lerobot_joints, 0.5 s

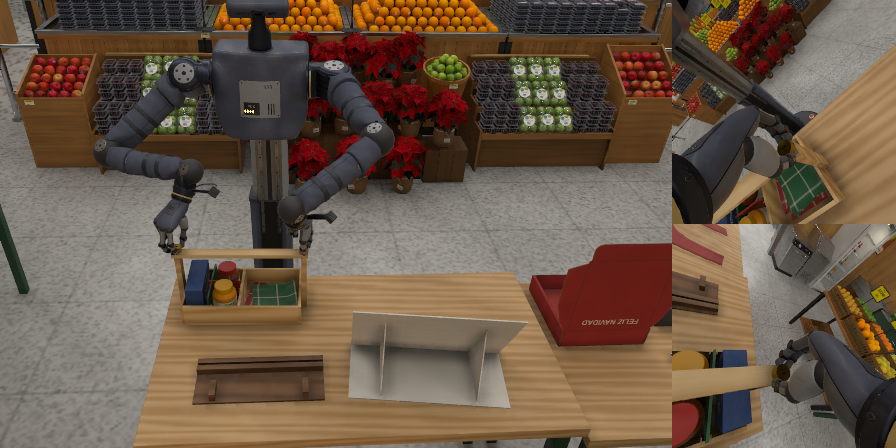R joints 35 47 -62 124 15 -99 93, 455 -222 220, 0 0 -100, 85 -53 0, 20, tips 15 28 124, 24 62 125, 6 64 126, -10 42 56, -22 42 51. L joints 81 24 -107 78 113 -94 -136, 451 146 220, 0 1 -100, 99 -13 0, 19, tips 16 -30 124, 24 -63 124, 6 -66 125, -10 -43 56, -22 -42 51. Torso joints 935. Base. Camera 1832 193 1231, -83 3 -56, 1 100 2
{"right_j1.pos": 35.1, "right_j2.pos": 47.4, "right_j3.pos": -61.7, "right_j4.pos": 124.0, "right_j5.pos": 15.3, "right_j6.pos": -98.7, "right_j7.pos": 92.7, "right_grip.pos": 21, "right_thumb_x.pos": 15.4, "right_thumb_y.pos": 28.3, "right_thumb_z.pos": 124.1, "right_index_x.pos": 23.8, "right_index_y.pos": 62.0, "right_index_z.pos": 125.3, "right_middle_x.pos": 5.9, "right_middle_y.pos": 64.4, "right_middle_z.pos": 125.5, "right_ring_x.pos": -10.4, "right_ring_y.pos": 42.4, "right_ring_z.pos": 56.0, "right_little_x.pos": -21.9, "right_little_y.pos": 41.9, "right_little_z.pos": 50.9, "left_j1.pos": 81.2, "left_j2.pos": 24.1, "left_j3.pos": -107.2, "left_j4.pos": 78.2, "left_j5.pos": 112.6, "left_j6.pos": -94.3, "left_j7.pos": -135.6, "left_grip.pos": 20, "left_thumb_x.pos": 16.1, "left_thumb_y.pos": -29.9, "left_thumb_z.pos": 124.1, "left_index_x.pos": 24.0, "left_index_y.pos": -63.0, "left_index_z.pos": 124.5, "left_middle_x.pos": 6.4, "left_middle_y.pos": -65.6, "left_middle_z.pos": 124.9, "left_ring_x.pos": -10.0, "left_ring_y.pos": -42.7, "left_ring_z.pos": 56.0, "left_little_x.pos": -21.9, "left_little_y.pos": -42.0, "left_little_z.pos": 50.8, "t1.pos": 935.0, "forward.pos": 0.0, "left.pos": 0.0, "turn_left.pos": 0.0}

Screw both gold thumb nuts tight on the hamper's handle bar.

{"right_j1.pos": 40.3, "right_j2.pos": 65.0, "right_j3.pos": -67.1, "right_j4.pos": 122.9, "right_j5.pos": 35.7, "right_j6.pos": -52.7, "right_j7.pos": 44.8, "right_grip.pos": 37, "right_thumb_x.pos": 14.7, "right_thumb_y.pos": 19.1, "right_thumb_z.pos": 124.2, "right_index_x.pos": 24.0, "right_index_y.pos": 75.8, "right_index_z.pos": 125.5, "right_middle_x.pos": 5.8, "right_middle_y.pos": 74.5, "right_middle_z.pos": 125.6, "right_ring_x.pos": -10.4, "right_ring_y.pos": 42.4, "right_ring_z.pos": 59.0, "right_little_x.pos": -21.9, "right_little_y.pos": 39.9, "right_little_z.pos": 54.9, "left_j1.pos": 79.3, "left_j2.pos": 39.0, "left_j3.pos": -104.0, "left_j4.pos": 86.7, "left_j5.pos": 122.0, "left_j6.pos": -69.8, "left_j7.pos": -99.0, "left_grip.pos": 38, "left_thumb_x.pos": 15.1, "left_thumb_y.pos": -17.9, "left_thumb_z.pos": 123.4, "left_index_x.pos": 24.1, "left_index_y.pos": -74.7, "left_index_z.pos": 124.8, "left_middle_x.pos": 6.3, "left_middle_y.pos": -73.6, "left_middle_z.pos": 125.1, "left_ring_x.pos": -10.0, "left_ring_y.pos": -42.7, "left_ring_z.pos": 59.0, "left_little_x.pos": -21.9, "left_little_y.pos": -40.0, "left_little_z.pos": 54.8, "t1.pos": 934.1, "forward.pos": 0.0, "left.pos": 0.0, "turn_left.pos": 0.0}
